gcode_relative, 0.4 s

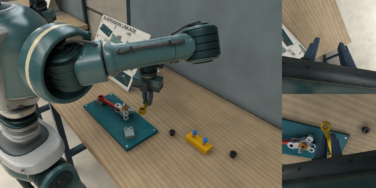R 396 -206 103, 0 0 -100, 24 -97 0, 11. L 329 314 278, 0 0 -100, -57 82 0, 46. Base. Camera -222 -638 687, 65 49 -59, 60 -80 -1

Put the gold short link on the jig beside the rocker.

T1 G91 G1 X-47.6 Y3.3 Z-5.9 A0.0 B0.1 C15.8 S0.0
